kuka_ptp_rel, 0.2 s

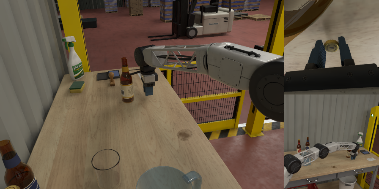R joints -20 41 35 27 0 77 -72, 1131 400 38, 0 0 -100, 100 3 0, 29. Camera 206 568 524, 87 -13 -47, -17 -98 -5

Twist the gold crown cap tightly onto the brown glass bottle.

PTP_REL {A1 -0.01, A2 -0.15, A3 -1.22, A4 -0.15, A5 0.00, A6 1.53, A7 0.01}
GRIP(0.0)
